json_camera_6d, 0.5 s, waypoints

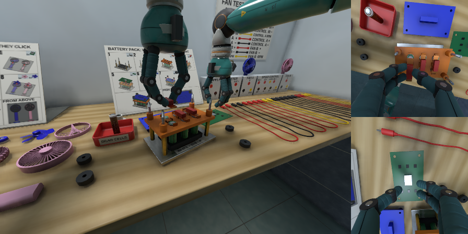R 147 -61 444, 0 91 42, 55 35 -76, 29, tips 0 -24 145, 12 23 147, -12 22 147. L -18 -43 257, 0 91 42, 84 -23 50, 8, tips 0 13 145, 12 -12 147, -12 -12 146. Head -6 25. Camera 200, 0 -91 -42
{"right": {"position": [0.147, -0.061, 0.444], "rotation": [0.833, -0.234, 0.501, 0.554, 0.350, -0.756], "gripper": 0.029, "thumb": [0.000, -0.024, 0.145], "index": [0.012, 0.023, 0.147], "middle": [-0.012, 0.022, 0.147]}, "left": {"position": [-0.018, -0.043, 0.257], "rotation": [-0.549, -0.355, 0.757, 0.836, -0.229, 0.499], "gripper": 0.008, "thumb": [0.000, 0.013, 0.145], "index": [0.012, -0.012, 0.147], "middle": [-0.012, -0.012, 0.146]}, "head": [-0.104, 0.436]}

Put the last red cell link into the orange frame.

{"right": {"position": [0.146, -0.061, 0.444], "rotation": [0.833, -0.234, 0.501, 0.553, 0.351, -0.756], "gripper": 0.029, "thumb": [0.000, -0.024, 0.145], "index": [0.012, 0.022, 0.147], "middle": [-0.012, 0.022, 0.147]}, "left": {"position": [-0.018, -0.023, 0.267], "rotation": [-0.549, -0.356, 0.756, 0.836, -0.233, 0.497], "gripper": 0.000, "thumb": [0.000, 0.001, 0.141], "index": [0.012, -0.003, 0.143], "middle": [-0.012, -0.004, 0.143]}, "head": [-0.104, 0.436]}
